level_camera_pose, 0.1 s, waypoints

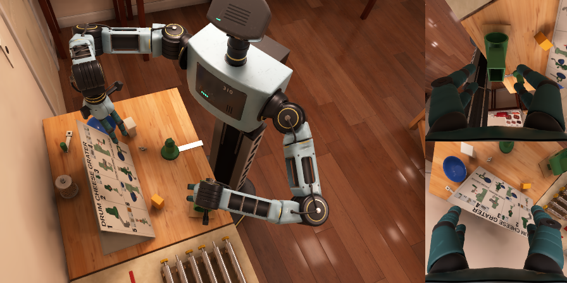R -255 899 591, 0 100 0, 78 0 -63, 112, tips 19 -66 131, 19 66 131, -19 66 131, -19 -66 131. L 68 1080 451, 2 91 41, -100 0 4, 67, tips 19 42 131, 19 -41 131, -19 -41 131, -19 41 131. Base. Camera 1301, 7 85 52, 100 -8 0
R436725398500600500578500437112t500500500i500500500m500500500r500500500 L517770363502591541400500504067t500500500i500500500m500500500r500500500 B500500500

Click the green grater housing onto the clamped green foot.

L517774365501591541400499505067 B501500500
